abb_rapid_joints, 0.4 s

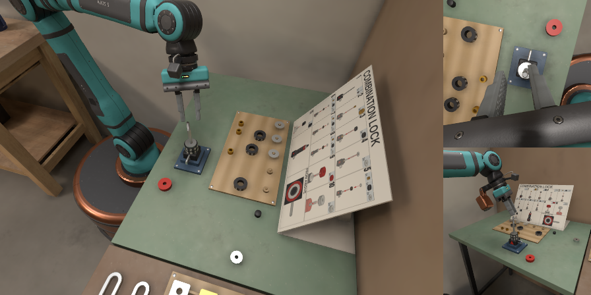R joints 33 -25 115 -19 76 -125, 354 -277 189, 3 -40 -92, -100 -7 0, 29. Camera 406 -769 655, 4 63 -78, 100 -6 0
MoveAbsJ [33.2,-24.6,114.7,-19.1,75.6,-124.9], vmax, fine, tool0;
g_MoveTo 29.0;

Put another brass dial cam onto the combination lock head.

MoveAbsJ [30.5,-16.2,109.8,-11.0,79.2,-123.2], vmax, fine, tool0;
